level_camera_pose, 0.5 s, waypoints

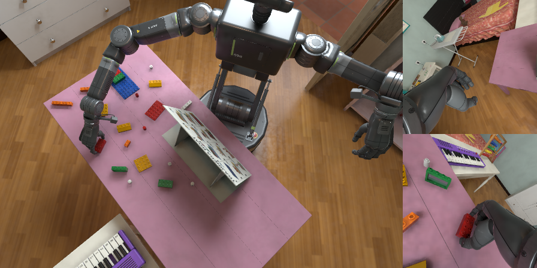R -443 1201 414, 0 100 0, -34 0 -94, 41, tips 15 9 124, 15 85 125, 6 44 74, -10 40 66, -22 39 60. L 521 814 286, 0 100 0, 9 0 100, 26, tips 15 -26 124, 21 -67 126, 4 -67 125, -12 -68 122, -28 -70 109. Base. Camera 1223, 2 93 37, 100 -3 0
R389800353500600500466500406041t500500500i500500500m500500500r500500500l500500500 L630704322500600500509500600026t500500500i500500500m500500500r500500500l500500500 B500500500

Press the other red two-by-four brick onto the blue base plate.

R389792353500600500466500406023t502534493i503466493m500500496r500500496l502500496 L630703322i500499500m500500501r500499500
